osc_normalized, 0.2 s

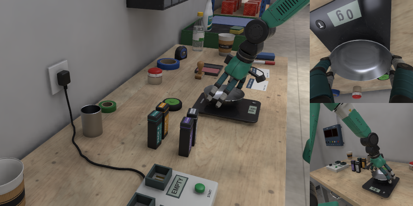R 265 -374 59, 17 -30 -94, 88 48 0, 125, tips 19 -71 146, 18 70 147, -18 71 147, -18 -73 146. Camera 851 391 484, -35 -82 -44, -92 38 1

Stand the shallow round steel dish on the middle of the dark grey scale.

[0.003, 0.001, -0.054, 0.000, 0.000, 0.000, -0.75, 0.000, 0.000, 0.000, 0.000, 0.000, 0.000, 0.000, 0.000, 0.000, 0.000, 0.000, 0.000]
